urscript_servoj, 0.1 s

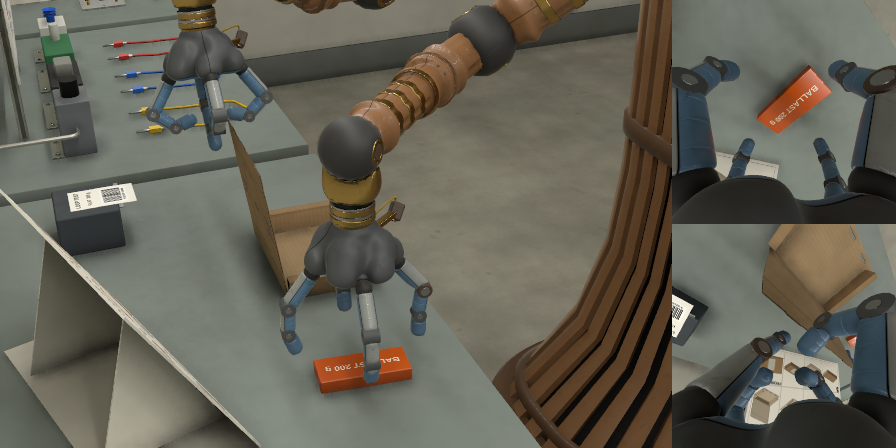R joints 5 55 -35 65 40 -106 -57, 830 -34 219, -1 17 -98, 3 98 17, 14, tips 0 0 179, 34 0 132, 0 34 132, -34 0 132. L joints -33 54 82 82 -53 -91 -53, 727 348 62, 0 0 -100, -99 13 0, 153, tips 0 86 179, 86 0 179, 0 -86 179, -86 0 179. Torso joints 463. Base. Camera 1084 1423 847, -26 -84 -47, -95 32 -4
servoj([0.0958, 0.9544, -0.6163, 1.1280, 0.6901, -1.8502, -0.9920]) # right
rq_move(236) # right
set_thumb([0.000, 0.000, 0.179]) # right
set_index([0.034, 0.000, 0.132]) # right
set_middle([0.000, 0.034, 0.132]) # right
set_ring([-0.034, 0.000, 0.132]) # right
servoj([-0.5769, 0.9410, 1.4311, 1.4282, -0.9234, -1.5957, -0.9277]) # left
rq_move(55) # left
set_thumb([0.000, 0.086, 0.179]) # left
set_index([0.086, 0.000, 0.179]) # left
set_middle([0.000, -0.086, 0.179]) # left
set_ring([-0.086, 0.000, 0.179]) # left
set_torso([0.463])
set_base([0.000, 0.000, 0.0000])

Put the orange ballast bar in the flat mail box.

set_middle([0.000, 0.034, 0.133]) # right
servoj([-0.5506, 0.9231, 1.4455, 1.3931, -0.9074, -1.5577, -0.9214]) # left
rq_move(54) # left
set_middle([0.000, -0.087, 0.179]) # left
set_base([0.000, 0.000, -0.0002])
